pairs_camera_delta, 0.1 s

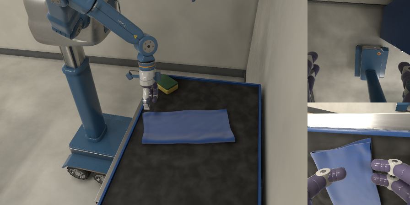R -13 11 1042, 7 90 44, 22 -44 87, 35, tips 0 -27 130, 12 26 131, -12 25 131. L 207 -537 1340, 8 74 67, -27 66 -70, 126, tips 0 75 145, 12 -74 147, -12 -74 147. Camera 766, -8 -74 -67

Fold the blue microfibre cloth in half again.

R: position x=-1 y=+2 z=-16 rotation rx=+5.4 ry=+15.6 rz=+8.0 grip=+1 thumb thumb_x=+0 thumb_y=+0 thumb_z=+0 index index_x=+0 index_y=+0 index_z=+0 middle middle_x=+0 middle_y=+0 middle_z=+0 | L: position x=+0 y=+1 z=-1 rotation rx=+0.0 ry=+0.1 rz=-0.1
